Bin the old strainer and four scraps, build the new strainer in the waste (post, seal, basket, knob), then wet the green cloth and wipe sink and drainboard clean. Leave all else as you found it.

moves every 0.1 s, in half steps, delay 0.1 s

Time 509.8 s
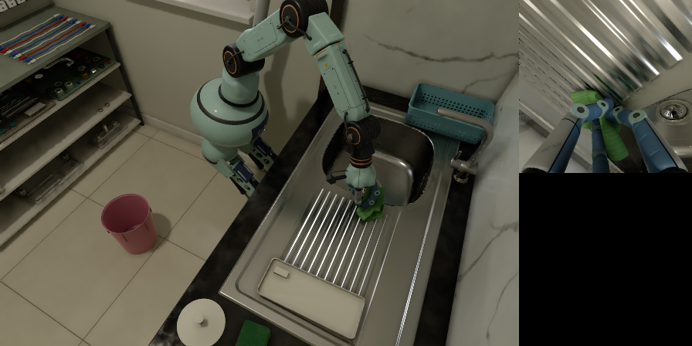C551 R576717398512595471532524592012t500505644i486513638m483494639e529608476

R499480498504500502500t500515489i497478491m517506495
R499474498505500504500t500509494i503481498m510510500
R500474500506500506500t500506496i508484501m506513502
R503472501506502506500
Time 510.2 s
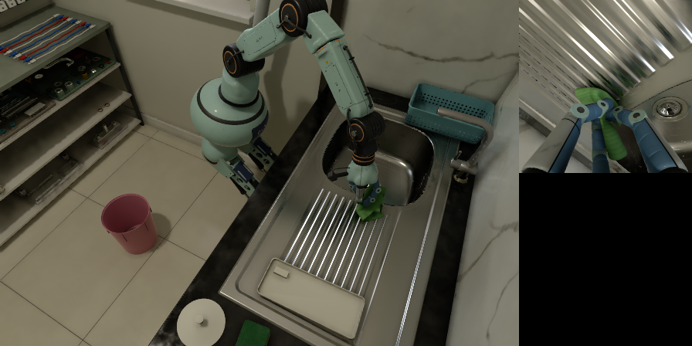C551 R576713398509596474531522593012t500505644i486513638m482494640e529608477

R507462503507502507500
R510452508510500508500
R511448514511500510500
R509450515512502512500
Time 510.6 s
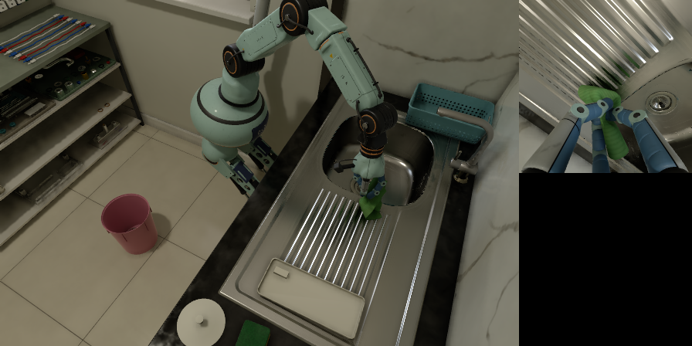C551 R577704400503598480531518594012t500504644i487513638m482495640e529607477

R508458514509500511500t500507495i506483499m508511501
R507472507506500506500t500510493i503481497m511510499
R504486502m511510500
Rt500511493i502481496m512509499
